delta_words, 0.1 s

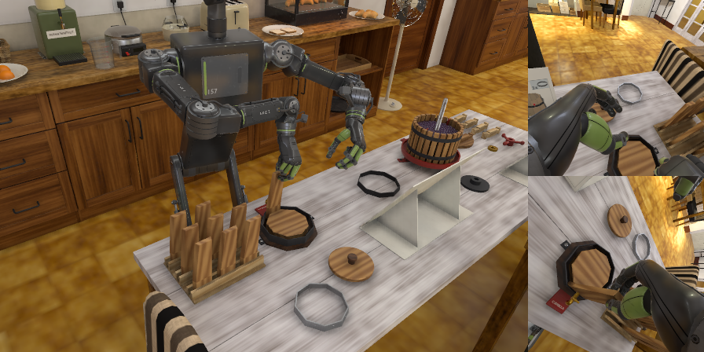R 81 746 1138, -44 90 -1, 61 29 -74, 7, tips 17 37 125, 22 60 122, 4 58 119, -10 40 66, -21 39 60. L 243 646 1080, -64 71 -30, -53 -12 84, 34, tips 15 -22 124, 24 -71 126, 7 -72 125, -10 -40 66, -21 -39 60. Base. Camera 1679, 2 55 83, 100 -4 0

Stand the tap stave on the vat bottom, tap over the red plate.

R right 0 close 7t500503499i500498499m500499499r500500500l501500500 L right 0 tipaway 0 close 1t500500500i500500499m500500500r500500500l500500500 B500500500
